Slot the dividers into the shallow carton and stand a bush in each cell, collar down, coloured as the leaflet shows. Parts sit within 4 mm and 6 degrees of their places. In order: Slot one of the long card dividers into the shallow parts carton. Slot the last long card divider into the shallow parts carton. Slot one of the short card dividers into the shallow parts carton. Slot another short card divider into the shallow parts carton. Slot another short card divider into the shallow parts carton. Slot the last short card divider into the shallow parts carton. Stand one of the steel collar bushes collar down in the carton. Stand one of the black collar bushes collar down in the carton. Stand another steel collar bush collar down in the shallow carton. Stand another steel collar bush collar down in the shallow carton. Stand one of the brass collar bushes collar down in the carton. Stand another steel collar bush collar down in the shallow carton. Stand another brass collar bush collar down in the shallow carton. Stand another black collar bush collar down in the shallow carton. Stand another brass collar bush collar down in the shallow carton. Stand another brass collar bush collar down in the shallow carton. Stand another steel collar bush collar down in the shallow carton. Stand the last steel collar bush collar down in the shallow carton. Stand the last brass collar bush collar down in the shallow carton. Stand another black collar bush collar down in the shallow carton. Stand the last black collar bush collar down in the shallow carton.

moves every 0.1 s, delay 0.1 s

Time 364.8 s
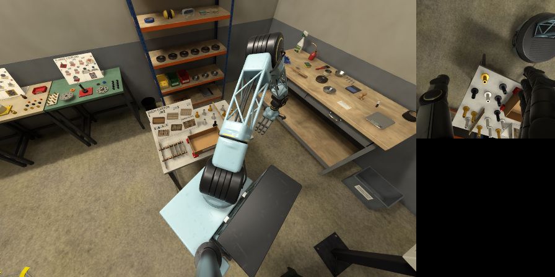C556 R621717434500600500431500427152t500408676i530590678m500590678r470590678e557562392 E453556

hold
R499500500
B500500499
R499499500 B500500498
R498499501 B500500497
B500500496
R497500501500499500500 B500500495
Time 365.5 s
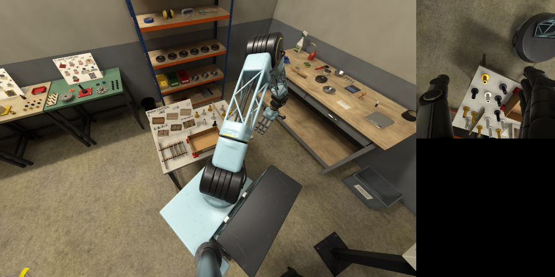C556 R621717435500600500431500427152t500408676i530590678m500590678r470590678e556562392 E453556

R496500502 B500500494
R495500503500499500500 B500500493
R494500503500499500500 B500500492
R493500504500499500500 B500500491
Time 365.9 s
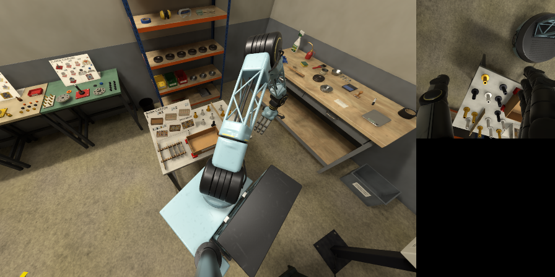C556 R619717436500600500432500426152t500408676i530590678m500590678r470590678e555562393 E453556

R492499505500498500500 B500500490
R491499505500498500500 B500500489
R489500505500498500500 B500500489
R488500506500498500500 B500500488
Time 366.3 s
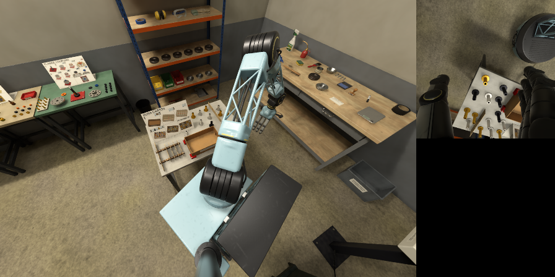C556 R615717438500600500434500425152t500408676i530590678m500590678r470590678e553562394 E453556

R487500507500498500500 B500500487
R487500507500498500500 B500500486
R486500507500497500500 B500500485
R485499508500497500500 B500500484
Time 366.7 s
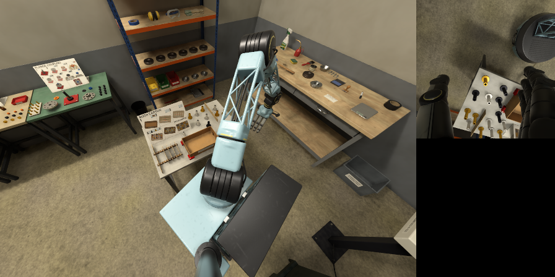C556 R610717441500600500437500423152t500408676i530590678m500590678r470590678e549561395 E453556

R484499508500497500500 B500500484
R482500508500497500500 B500500483
R481500508500497500500 B500500482
R481500508500497500500 B500500482
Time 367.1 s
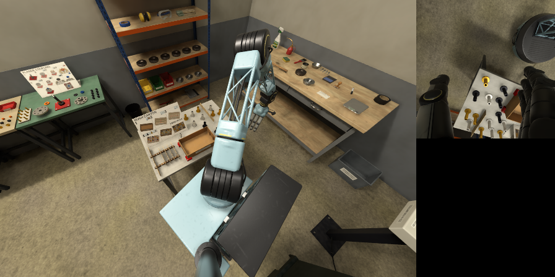C556 R603717444500600500440500420152t500408676i530590678m500590678r470590678e544561396 E453556

R480500509500497500500e492498501 B500500481
R479500509500496500500e492497500 B500500480
R478500508500496500500e489498501 B500500479
R477500508500496500500e487499502 B500500479
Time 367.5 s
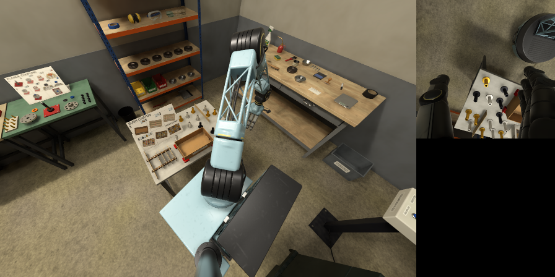C556 R594717448500600500445500417152t500408676i530590678m500590678r470590678e540560396 E453556

R476500509500496501500e486499502 B500500479
R475500509500496501500e486498502 B500500478
R474500508500496500500 B500500477
R474499508500496500500 B500500477
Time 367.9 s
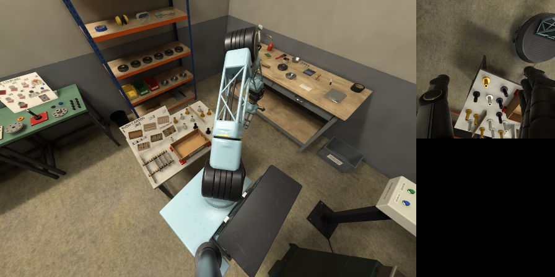C556 R584718452500600500450500413152t500408676i530590678m500590678r470590678e534560397 E453556

R473499508500496500500 B500500477
R473500508500495500500 B500500476
R472500507500495500500 B500500476
R472500507500495500500 B500500476
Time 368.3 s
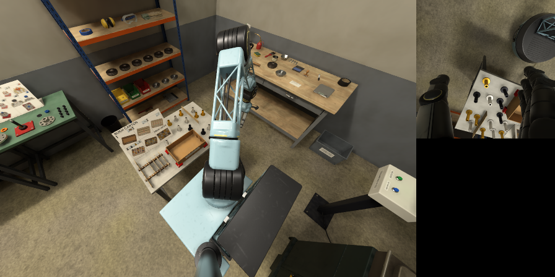C556 R572718455500600500456500410152t500408676i530590678m500590678r470590678e527559398 E453556

R470499507500495500500 B500500475
R470500506500496500500 B500500475
R470500505500496500500e487497498 B500500475
R469500504500495500500e487497498 B500500475
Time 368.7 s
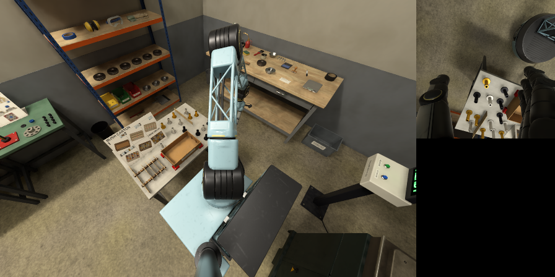C556 R560718458500600500462500408152t500408676i530590678m500590678r470590678e520558398 E453556

R470499504500495500500e485497498 B500500474
R469500504500495501500e483498499 B500500474
R468500504500495501500e483499499 B500500474
R468500503500495500500e482498498 B500500475
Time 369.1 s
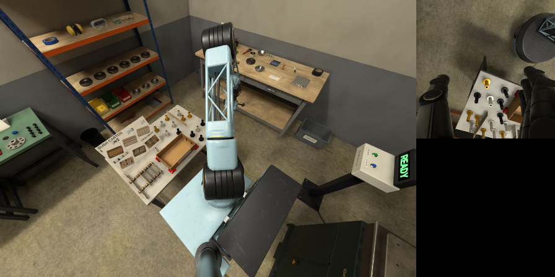C556 R547717460500600500469500405152t500408676i530590678m500590678r470590678e513557398 E453556

R468500502500495500500 B500500475
R468500501500494500500 B500500474
R469500501500495500500 B500500474
R469500501500495500500 B500500475
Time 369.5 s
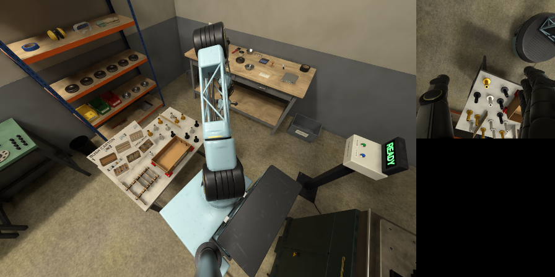C556 R533717461500600500477500403152t500408676i530590678m500590678r470590678e505557397 E453556

R468500500500495500500 B500500475
R468500499500495500500 B500500475
R469499498500495500500 B500500475
R469499498500495500500 B500500476
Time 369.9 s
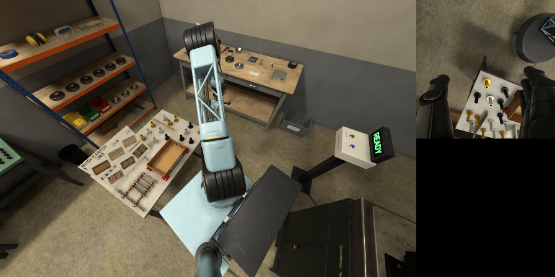C556 R519718461500600500484500401152t500408676i530590678m500590678r470590678e497556395 E453556

R469500497500495500500 B500500476
R469500497500495500500 B500500476
R470500497500496500500e488498495 B500500476
R471500496500496500500e489498495 B500500477
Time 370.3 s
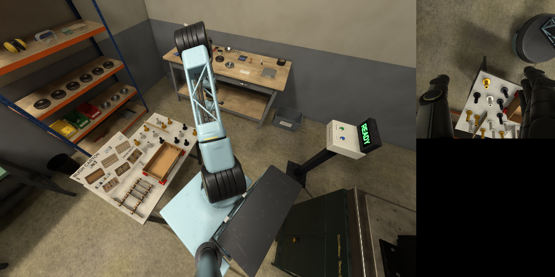C556 R506717460500600500491500400152t500408676i530590678m500590678r470590678e490556393 E453556

R472500495500495501500e487498495 B500500478
R471499495500495501500e485498495 B500500478
R471500495500495500500e485499494 B500500478
R474500495500496500500e486499494 B500500479
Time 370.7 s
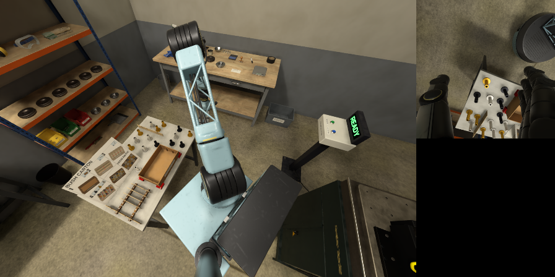C556 R494717458500600500498500400152t500408676i530590678m500590678r470590678e483555391 E453556

R474500494500496500500e487499494 B500500480
R474499493500496500500 B500500480
R475500493500496500500 B500500481
R477500494500496500500 B500500482
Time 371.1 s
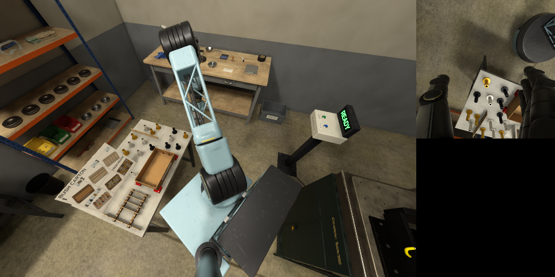C556 R482717456500600500504500400152t500408676i530590678m500590678r470590678e477554388 E453556

R477500493500496500500 B500500482
R478500493500496500500 B500500483
R479500493500496500500 B500500484
R480500493500497500500 B500500484
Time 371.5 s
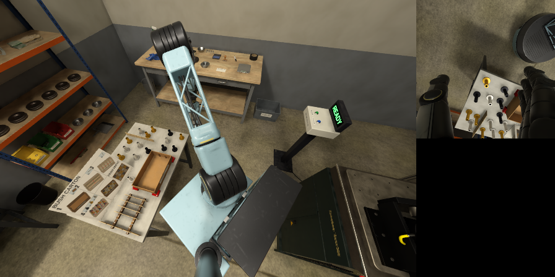C556 R473717453500600500510500401152t500408676i530590678m500590678r470590678e472554386 E453556

R480500493499497500500 B500500485
R482500493499497500500 B500500486
R482500493500497500500 B500500487
R483500494500497500500 B500500488
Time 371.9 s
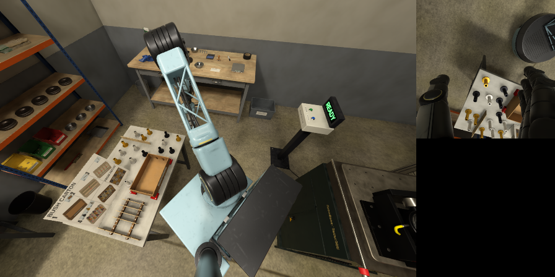C556 R465717450500600500515500401152t500408676i530590678m500590678r470590678e467554383 E453556

R484500494500497500500 B500500489
R486500494 B500500489
R488500494500498500500e498498498 B500500490
R488500495500498500500e499498498 B500500491
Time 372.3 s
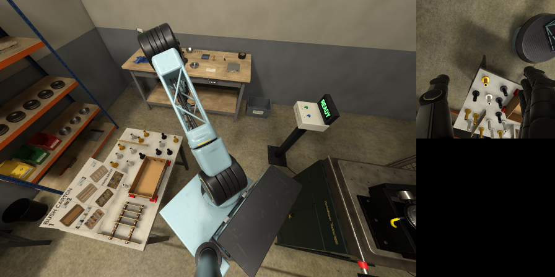C556 R458717448500600500518500402152t500408676i530590678m500590678r470590678e464554382 E453556

R489500496500498501500e496499497 B500500492
R489500495500498501500e495499496 B500500493
R490499495500498500500e496499497 B500500494
R492499496 B500500495
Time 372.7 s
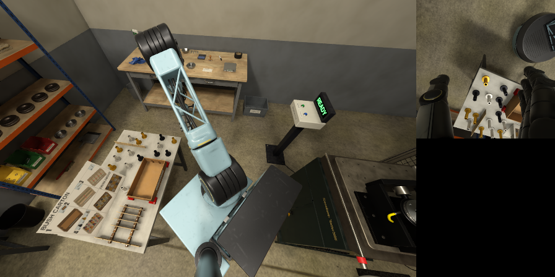C556 R453717446500600500522500402152t500408676i530590678m500590678r470590678e462553380 E453556

R494500497500499500500 B500500496
R494500497500499500500
R495500498500499500500 B500500498
R496500498500499500500
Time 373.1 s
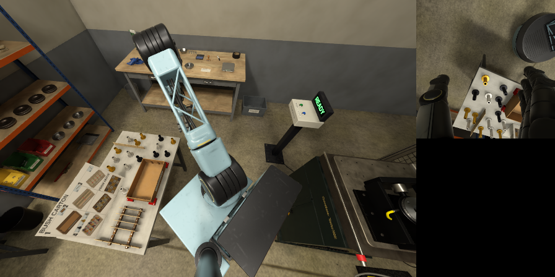C556 R450717445500600500523500403152t500408676i530590678m500590678r470590678e460553379 E453556

R495500497500499500500
R495500496500499500500 B502500500
R498499496 B503500501
R503500496 B505500501
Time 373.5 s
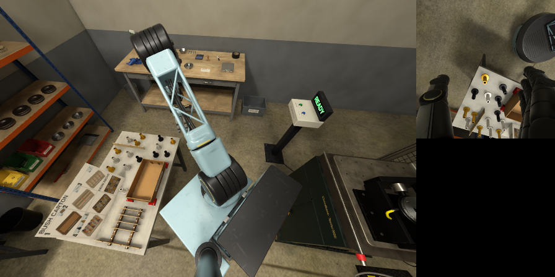C556 R448717443500600500524500403152t500408676i530590678m500590678r470590678e459553379 E453556

R506500496 B506500500
R506500495 B508500500
R506500494 B509500500
R507500493 B511500500
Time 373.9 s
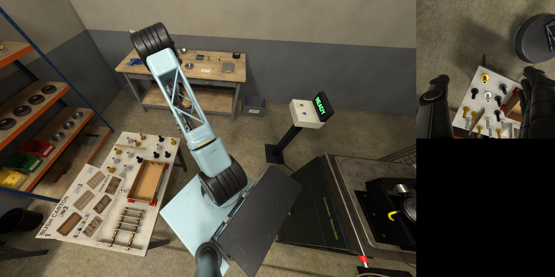C556 R450717441500600500524500403152t500408676i530590678m500590678r470590678e460552378 E453556

R509500492 B512500500
R510500491 B513500500
R510500490 B513500500
R511500489 B514500500
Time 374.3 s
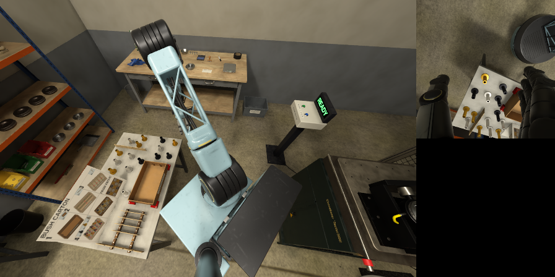C556 R454717438500600500524500403152t500408676i530590678m500590678r470590678e462549378 E453556

R512499490 B516500501
R512499490 B517500501
R511500489 B516500500
R512501488 B516500500
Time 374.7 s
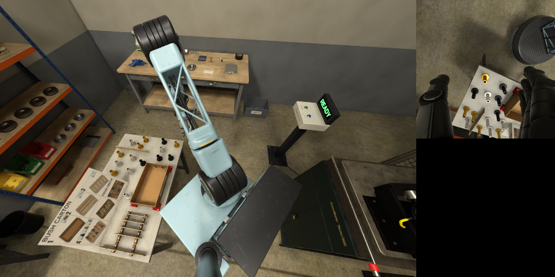C556 R459717433500600500524500403152t500408676i530590678m500590678r470590678e465547377 E453556

R513500489 B517500500
R513500489 B517500500
R512500489 B517500500
R512499488e511494500 B516500500
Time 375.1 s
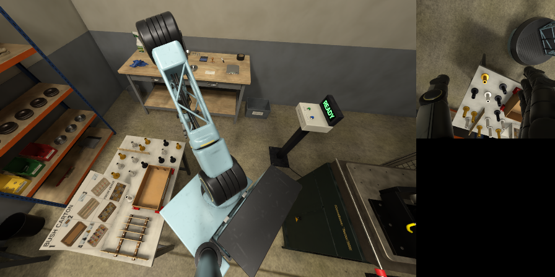C556 R465718428500600500524500403152t500408676i530590678m500590678r470590678e468545377 E453556

R511499489 B516500500
R511500490 B515500500
R510500491 B514500500
R510500490 B513500500
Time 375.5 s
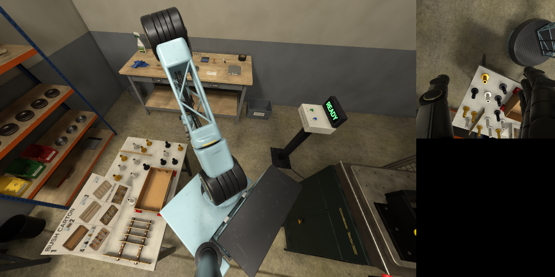C556 R469717423500600500524500403152t500408676i530590678m500590678r470590678e472542377 E453556

R509500491 B513500501
R508500492 B511500501
R507500494 B510500500
R507499494 B509500500
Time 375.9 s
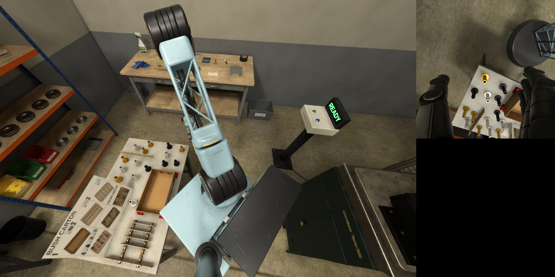C556 R473717420500600500524500403152t500408676i530590678m500590678r470590678e475541376 E453556

R505500495 B507500500
R503500497 B505500500
R503500497 B504500500
R503499498
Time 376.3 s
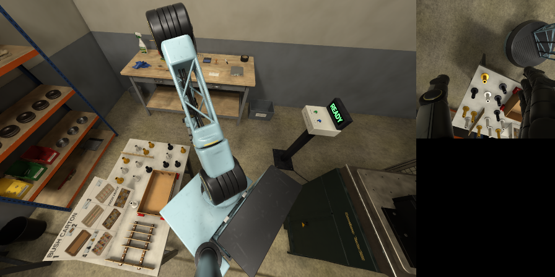C556 R475717418500600500524500403152t500408676i530590678m500590678r470590678e476540376 E453556

hold
hold
hold
hold
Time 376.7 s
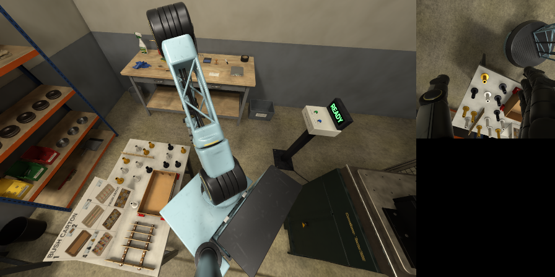C556 R475717418500600500524500403152t500408676i530590678m500590678r470590678e477540376 E453556

E503500
E518503
E547507
E581512
E612517
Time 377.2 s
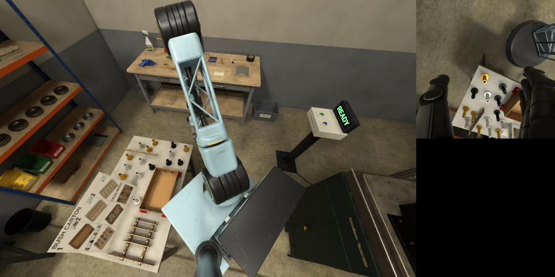C557 R495717420500600500514500401152t500408676i530590678m500590678r470590678e492540378 E459557

E633520
E641521
E636520
E617517
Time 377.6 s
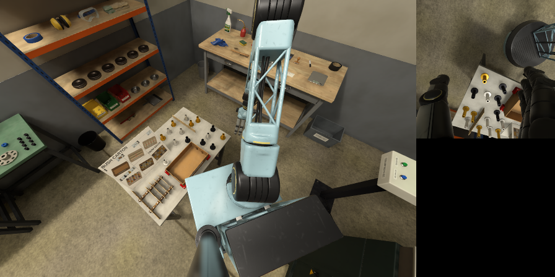C562 R594716397500600500460500409152t500408676i530590678m500590678r470590678e569539364 E491561

E587513
E552508
hold
hold
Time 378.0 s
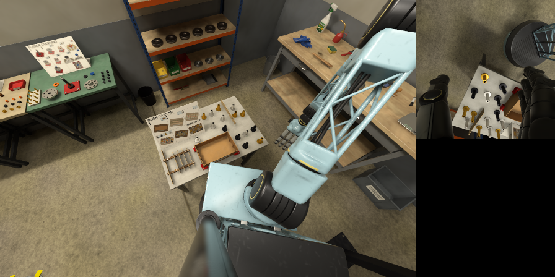C565 R646715355500600500430500429152t500408676i530590678m500590678r470590678e611538332 E512565

hold
hold
hold
hold
R494501506500496500500
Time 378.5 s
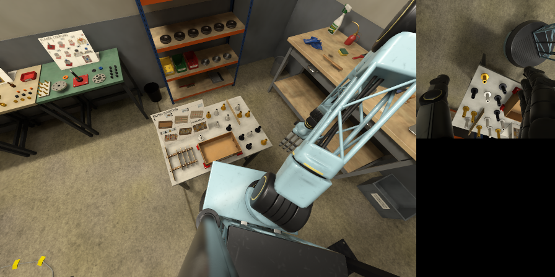C565 R648715352500600500428500430152t500408676i530590678m500590678r470590678e612538330 E513565

R487503514500491500500e487503512
R480505520500486500500e479506519
R476507523500483500500e480506519
R475507523500482500500
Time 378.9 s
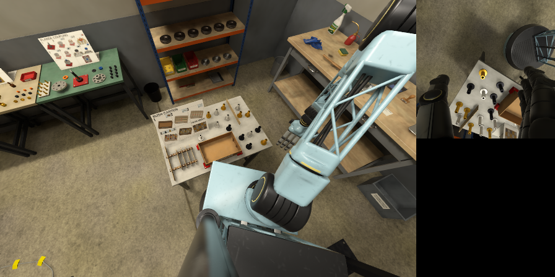C565 R640717360500600500443500418152t500408676i530590678m500590678r470590678e606540336 E513565

R476507522500482500500
R475508524500483500500
R474509526500483500500
R474509526500482500500
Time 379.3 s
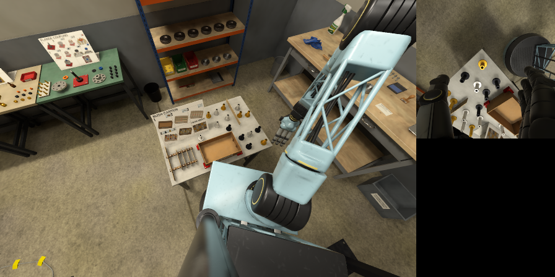C565 R630721370500600499466499406152t500408676i530590678m500590678r470590678e599543343 E513565

R474509524501482500500
R473508524501483500500
R473508525500483500500
R473508525500482500500
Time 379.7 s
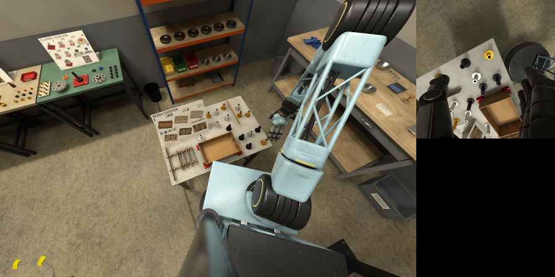C565 R618724381500600500492499400152t500408676i530590678m500590678r470590678e592547349 E513565

R474508524500482500500e489508510
R475507524501483500500e489509509
R474509524501483500500e487510511
R473509525500483500500
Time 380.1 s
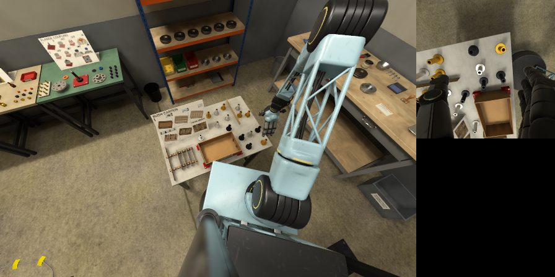C565 R607728392500600500519500402152t500408676i530590678m500590678r470590678e586551354 E513565

R474509524500483500500
R480507518500487500500
R486503512501491500500
R493501506
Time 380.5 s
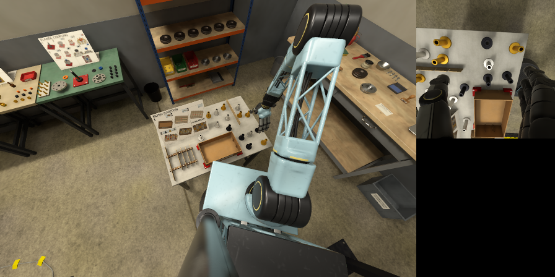C565 R599731400500600499538499408152t500408676i530590678m500590678r470590678e581555358 E513565

hold
hold
hold
R497501505500496500500t500501500i500499500m500499500r500499500
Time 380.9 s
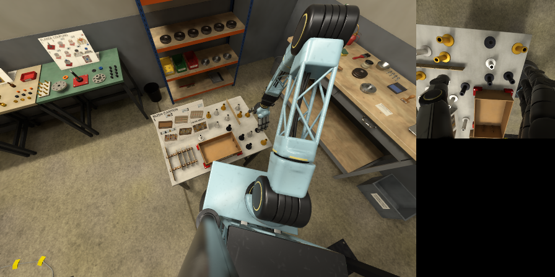C565 R598731400500600500539500408152t500408676i530590678m500590678r470590678e581555358 E513565

R494503512500491500500t500505500i500495500m500495500r500495500
R490505517500487500500t500508500i500492500m500492500r500492500
R488506519500484500500t500510500i500490500m500490500r500490500
R486506520500483500500t500510499i500490499m500490499r500490499
